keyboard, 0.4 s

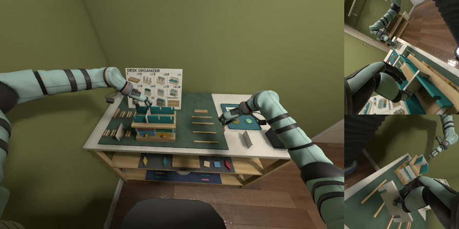R 275 472 389, 0 99 17, -100 -1 4, 0, tips 15 32 104, 17 45 105, 2 42 104. L -148 402 437, 1 98 17, -100 0 4, 25, tips 13 -21 104, 18 -58 106, 4 -58 105. Base. Camera 1443, 0 72 69, 100 0 0

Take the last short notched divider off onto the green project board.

R> d72 f36 s10 index 0 -1 0 middle 0 3 3 L> d9 f3
